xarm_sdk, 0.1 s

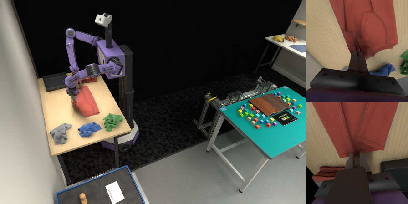R 353 -187 857, -9 0 -100, 100 0 -9, 20. L 457 167 951, 0 0 -100, -79 61 -1, 4. Base. Camera 563 1729 2219, -39 -65 -65, -89 46 8
right.set_servo_cartesian([352.8, -187.2, 857.0, -175.0, 0.1, 89.8])
right.set_gripper_position(178)
left.set_servo_cartesian([457.2, 167.4, 950.9, -179.7, -0.1, -127.5])
left.set_gripper_position(32)
base.move(0.0, 0.0, 0.0)

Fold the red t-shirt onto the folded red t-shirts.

right.set_servo_cartesian([352.8, -187.2, 857.0, -175.0, 0.1, 89.9])
left.set_servo_cartesian([431.9, 167.3, 947.8, -180.1, -0.2, -129.5])
left.set_gripper_position(9)
base.move(0.2, 0.0, 0.0)
